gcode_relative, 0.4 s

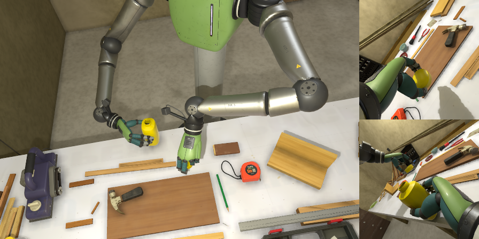R 455 -45 78, -62 76 -21, 78 63 0, 65, tips 15 9 125, 20 91 128, 4 87 126, -13 87 122, -28 90 109. L 523 177 126, -1 1 -100, -97 -24 0, 50, tips 15 -13 124, 24 -79 125, 7 -77 125, -10 -43 56, -22 -41 51. Camera 879 439 1019, -46 -35 -82, -51 86 -7

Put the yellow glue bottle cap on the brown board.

T1 G91 G1 X0.0 Y0.0 Z0.0 A0.0 B0.0 C0.0 S49.7
T2 G91 G1 X13.0 Y50.1 Z-39.4 A-0.1 B-0.1 C-3.5 S34.8
